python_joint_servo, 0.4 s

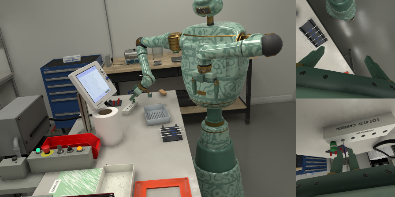R joints 82 93 -143 127 32 -93 171, 208 -550 79, 26 -67 -69, 93 37 -1, 16. L joints 106 40 -102 130 -113 96 -121, 321 134 273, 0 0 -100, 0 100 0, 110. Torso joints 486. Base. Camera 1387 789 769, -66 -66 -37, -67 73 -11
right.servo_j([1.435, 1.619, -2.488, 2.222, 0.554, -1.630, 2.977])
right.gripper.move(0.016)
left.servo_j([1.857, 0.689, -1.787, 2.264, -1.964, 1.684, -2.107])
left.gripper.move(0.110)
torso.move(0.486)
base.move(0.000, 0.000, 0.000)

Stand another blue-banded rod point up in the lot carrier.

right.servo_j([1.444, 1.664, -2.462, 2.266, 0.574, -1.616, 2.908])
left.servo_j([1.857, 0.691, -1.787, 2.266, -1.965, 1.684, -2.106])
